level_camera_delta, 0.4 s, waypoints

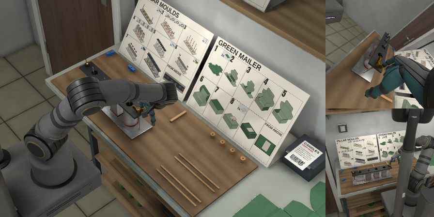R -41 1214 1165, 1 100 0, -50 0 86, 47, tips 13 0 105, 12 83 105, 5 37 62. Base. Camera 1349, 1 71 70, 100 -1 0

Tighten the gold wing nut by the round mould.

R482500487500506501497t500500500i502493501m500500499 B500499500
